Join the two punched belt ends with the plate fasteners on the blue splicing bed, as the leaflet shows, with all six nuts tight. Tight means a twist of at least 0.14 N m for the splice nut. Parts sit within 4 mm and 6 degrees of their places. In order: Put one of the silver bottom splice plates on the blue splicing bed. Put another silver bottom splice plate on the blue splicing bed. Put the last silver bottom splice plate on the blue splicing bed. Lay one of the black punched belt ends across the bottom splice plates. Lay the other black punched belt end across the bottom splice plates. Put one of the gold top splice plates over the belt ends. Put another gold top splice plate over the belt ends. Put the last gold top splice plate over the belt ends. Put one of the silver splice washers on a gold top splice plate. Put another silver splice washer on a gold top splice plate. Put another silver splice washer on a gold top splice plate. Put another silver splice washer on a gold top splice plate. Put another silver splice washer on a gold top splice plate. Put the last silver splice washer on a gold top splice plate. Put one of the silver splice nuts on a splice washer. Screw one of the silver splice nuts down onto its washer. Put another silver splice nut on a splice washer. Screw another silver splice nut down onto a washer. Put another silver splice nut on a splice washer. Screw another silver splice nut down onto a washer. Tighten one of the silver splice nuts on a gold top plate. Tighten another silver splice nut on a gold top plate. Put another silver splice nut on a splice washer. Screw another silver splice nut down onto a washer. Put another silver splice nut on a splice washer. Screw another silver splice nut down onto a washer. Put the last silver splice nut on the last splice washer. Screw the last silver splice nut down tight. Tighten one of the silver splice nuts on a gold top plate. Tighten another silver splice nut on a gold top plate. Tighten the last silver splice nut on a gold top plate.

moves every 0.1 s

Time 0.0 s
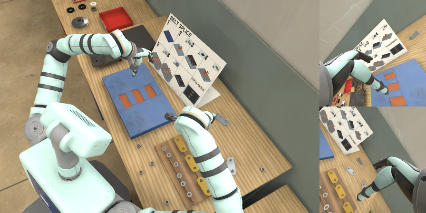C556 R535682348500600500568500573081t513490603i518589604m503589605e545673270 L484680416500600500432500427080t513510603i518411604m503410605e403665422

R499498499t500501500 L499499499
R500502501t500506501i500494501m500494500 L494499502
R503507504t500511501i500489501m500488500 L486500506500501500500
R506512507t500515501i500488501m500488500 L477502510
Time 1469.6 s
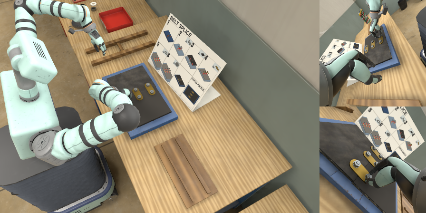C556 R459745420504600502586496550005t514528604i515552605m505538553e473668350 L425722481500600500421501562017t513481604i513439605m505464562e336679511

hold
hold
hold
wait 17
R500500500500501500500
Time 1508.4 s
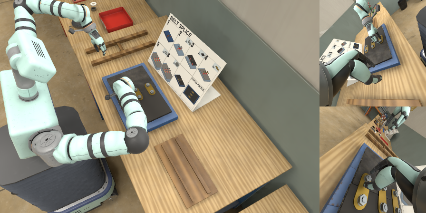C556 R454744431499600504478496598017t512518605i513560605m505537562e480685338 L425722481500600500421501562017t513481604i513439605m505464562e336678511

R500498498500508500500
R500499498500515500500
R499499498500518500500
R499499499499518500500
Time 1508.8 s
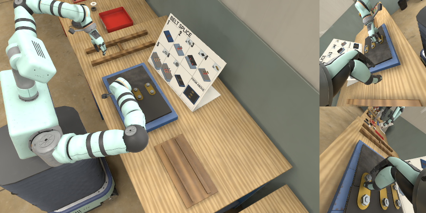C556 R454744431500600504497496600017t512518605i513560605m505537562e479682338 L425722481500600500421501562017t513481604i513439605m505464562e336678511

R499499499499518500500
R499498498500518499500
R498498498500518499500
R498498498500517500500
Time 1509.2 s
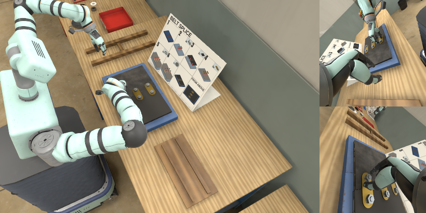C556 R454744431501600503524497597017t512518605i513560605m505537562e478679342 L425722481500600500421501562017t513481604i513439605m505464562e336678511

R499498499500510500500
hold
hold
hold
hold
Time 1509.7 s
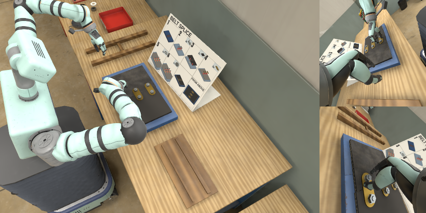C556 R454744431501600503533497594017t512518605i513560605m505537562e478679343 L425722481500600500421501562017t513481604i513439605m505464562e336678511

R500500498
R501501498
R500502499
R499502499
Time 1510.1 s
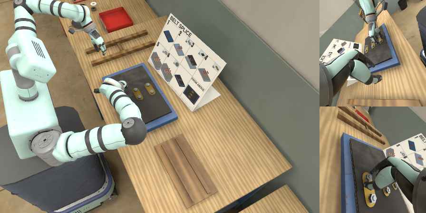C556 R454745431501600503533497594017t512518605i513560605m505537562e478679343 L425722481500600500421501562017t513481604i513439605m505464562e336678511

hold
Rt501501499
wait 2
Rt501503500i500498500
Ri500496500
Rt501504500
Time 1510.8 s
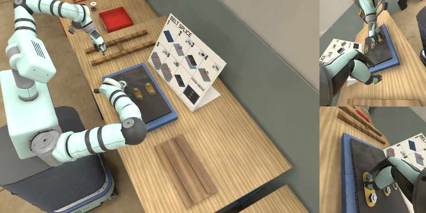C556 R454745431501600502533497594015t512520604i513558605m505537562e478679343 L425722481500600500421501562017t513481604i513439605m505464562e336678511

Ri500496500
Rt500504500i500496500
Ri500496500
Rt500503500i500496500
Rt500504500i500501500
Rt500504500
Rt500504500
Rt500504500
R500500499t500504500
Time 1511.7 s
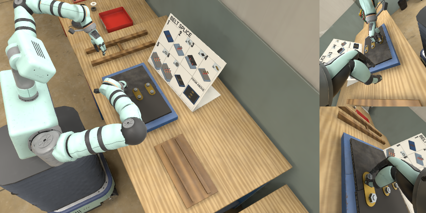C556 R454745431501600502533497594007t513527605i513556605m506537562e478679343 L425722481500600500421501562017t513481604i513439605m505464562e336678511

Rt500504500
Rt500505500
Rt500503499i500497499
Rt501509497i501491498m500500498
Rt502515494i502485495m500500497
Rt502517493i502484494
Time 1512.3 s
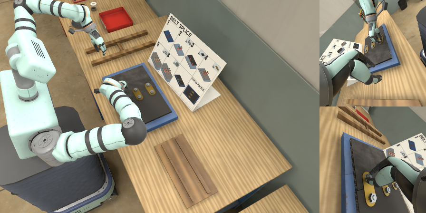C556 R454745431501600502533497594000t514531604i514552604m506537560e478679343 L425722481500600500421501562017t513481604i513439605m505464562e336678511

Ri502486495m500500497
Ri501488496m500500497
hold
Rm500500497
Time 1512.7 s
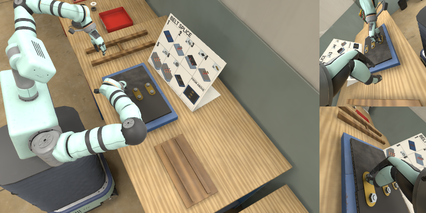C556 R454745431501600503533497594000t514533603i513550604m506537557e478680343 L425722481500600500421501562017t513481604i513440605m505463562e336678511

R500499499500502500500
R500499499500503500500
R500499499500503500500t501513495m500500498
R500499499500504500500
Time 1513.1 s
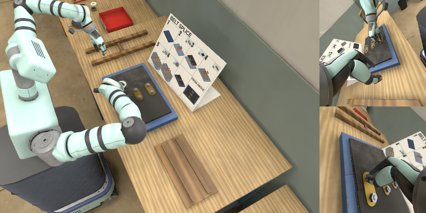C556 R454745431501600503536497593000t513532603i513550604m506537555e478679344 L425722481501600500421501562017t513481604i513440605m505463562e336678511

R499499499500504500500e498496505
R499499499500503500500m500501498
R499499499500503500500
R499499499500504500500t502514495i502487496
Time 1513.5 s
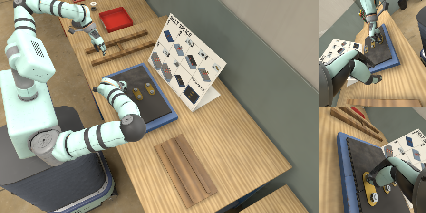C556 R454745431501600503542497591000t512532603i513550604m506538553e477678345 L425722481500600500421501562017t513481604i513440605m505463562e336677511

R500499499500504500500
R500499498500503500500
R500499498500503500500
R500500499500504500500
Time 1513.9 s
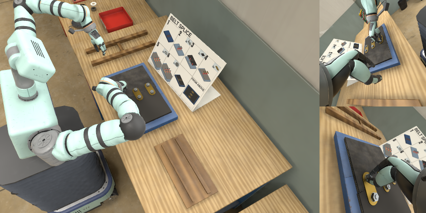C556 R454745431502600503546497589000t512532603i513550605m506538552e477677346 L425722481500600500421501562017t513481604i513440605m505463562e336677511

R500500499500504500500
R500500499500504500500
R500500499500504500500
R500500498500503500500
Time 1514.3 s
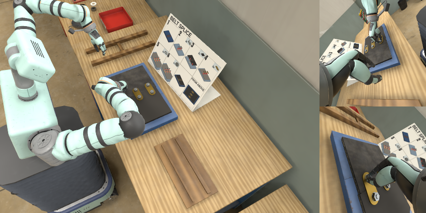C556 R454745431502600503551497586000t511532604i513550605m506538552e477677348 L425722481501600500421501562017t513481604i513440605m505463562e336677511

R500500498500503500500t504515494i502488495
R500499498500504500500
R500499498500504500500
R500500499500503500500
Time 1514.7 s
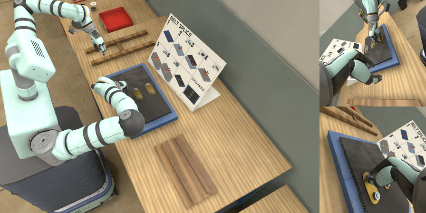C556 R454745431502600503556497583000t511532603i513550604m506538552e476676349 L425722481500600500421501562017t513481604i513440605m505463562e336677511

R500499499500503500500
R500499498500504500500t503516494i502486495
hold
R499499499
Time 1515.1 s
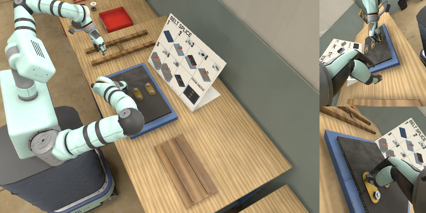C556 R454745431502600503559497581000t511533603i513550605m506538552e476675350 L425722481500600500421501562017t513481604i513440605m505463562e336677511

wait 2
Rt503512496i502489496
Rt501503499i501496499m500500501
Rt500498500i500501500
Rt501497500i500502500
Rt501496500i500503500
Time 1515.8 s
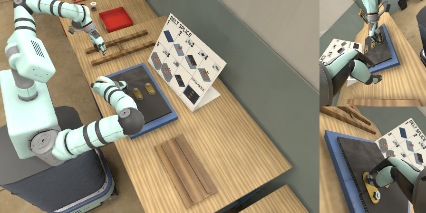C556 R454745431502600503559497581002t510530604i513552605m506538553e476675350 L425722481501600500421501562017t513481604i513440605m505463562e336677511

Rt501495500i500503500m500499501
Rt501493500i499506500m500499503
Rt501490501m500499506
Rt501489501m499499506
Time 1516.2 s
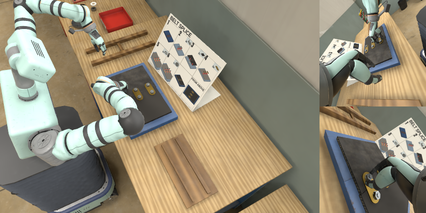C556 R454745431502600502559497581010t512524603i513558605m506537556e476675350 L425722481500600500421501562017t513481604i513440605m505463562e336677511

Rt502490501m499500505
R499499499500500500500m500500502
Rm500500502
Rt500502500
Rt499504500
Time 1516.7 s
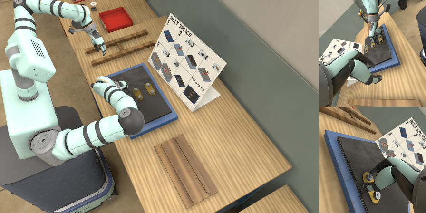C556 R454745431502600502559497581020t513515604i513560605m505536561e476675350 L425722481500600500421501562017t513481604i513440605m505463562e336677511

hold
hold
Rt500501500
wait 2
R500498498
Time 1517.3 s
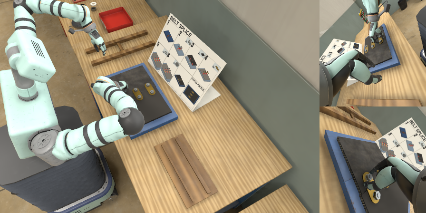C556 R454745431502600502559497581017t513519604i513560605m505536562e476675350 L425722481500600500421501562017t513481604i513440605m505463562e336677511

hold
R500498499
hold
hold
R500498500500493500500
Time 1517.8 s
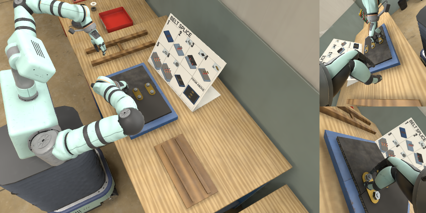C556 R454745431502600502559497581017t513519604i513559605m505536562e476675350 L425722481500600500421501562017t513481604i513440605m505463562e336677511

R500498500500485500500
R500498499500483500500
R499498499500484500500
R499498499501490500500
